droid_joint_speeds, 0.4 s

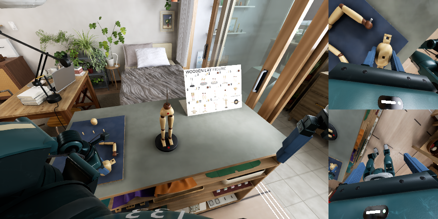R joints 94 37 -60 121 -69 115 -90, 326 -133 363, 0 0 -100, 0 -100 0, 110. L joints 100 124 -135 135 -122 57 -1, 202 403 46, 20 -6 -98, -36 -93 -1, 39. Torso joints 492. Base. Head 31 38. Camera 103 45 571, 67 41 -62, 52 -86 0

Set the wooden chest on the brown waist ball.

[0.01, 0.00, 0.00, -0.01, 0.01, 0.01, 0.00, 0.00, -0.04, 0.00, 0.50, 0.21, 0.36, 0.36, -0.03, 0.73, -0.004, 0.000, 0.000, 0.000, 0.00, 0.00]
